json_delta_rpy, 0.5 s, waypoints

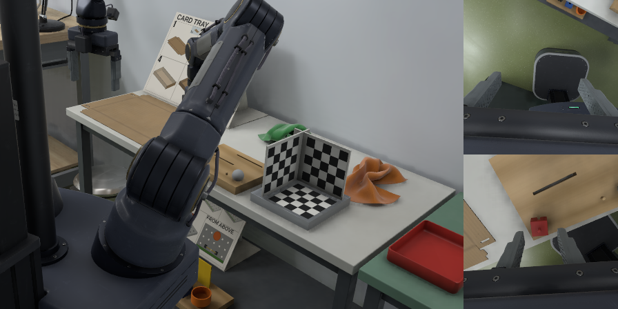R 525 -8 85, 0 0 -100, -63 -77 0, 46. L 384 205 230, 0 0 -100, 0 -100 0, 110. Camera -617 -612 660, 82 37 -43, 44 -90 7

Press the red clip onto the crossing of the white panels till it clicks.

{"right": {"position": {"x": -0.5, "y": 5.8, "z": -14.5}, "rotation": {"roll": 0.3, "pitch": -0.3, "yaw": 0.0}}, "left": {"position": {"x": -0.1, "y": -0.1, "z": 0.0}}}
